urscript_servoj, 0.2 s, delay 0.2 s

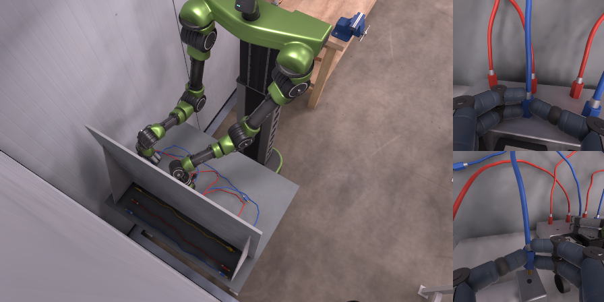R joints 1 11 103 -25 -104 -102, 546 -244 1084, 10 26 -96, -9 96 25, 4, tips 0 -10 126, 12 11 130, -12 12 131. L joints -34 29 53 -31 -92 -55, 576 -48 949, 15 -15 -98, 7 99 -14, 3, tips 0 9 127, 12 -11 130, -12 -12 132. Torso joints 828. Base. Camera 900 476 2692, -34 -25 -91, -54 84 -3
servoj([0.0261, 0.1943, 1.8034, -0.4441, -1.8100, -1.7761]) # right
rq_move(248) # right
set_thumb([0.000, -0.010, 0.126]) # right
set_index([0.012, 0.011, 0.130]) # right
set_middle([-0.012, 0.012, 0.131]) # right
servoj([-0.5851, 0.5044, 0.9329, -0.5471, -1.6089, -0.9648]) # left
rq_move(248) # left
set_thumb([0.000, 0.009, 0.127]) # left
set_index([0.012, -0.011, 0.130]) # left
set_middle([-0.012, -0.012, 0.132]) # left
set_torso([0.828])
set_base([0.000, 0.000, 0.0000])

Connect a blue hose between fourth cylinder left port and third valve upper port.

servoj([0.0256, 0.1928, 1.8074, -0.4445, -1.8123, -1.7767]) # right
rq_move(255) # right
set_thumb([0.000, 0.003, 0.118]) # right
set_index([0.012, -0.002, 0.123]) # right
set_middle([-0.012, -0.002, 0.122]) # right
servoj([-0.5887, 0.4898, 0.9597, -0.5485, -1.6141, -0.9615]) # left
rq_move(255) # left
set_thumb([0.000, -0.009, 0.113]) # left
set_index([0.012, 0.006, 0.120]) # left
set_middle([-0.012, 0.008, 0.119]) # left
set_base([0.000, 0.000, 0.0001])
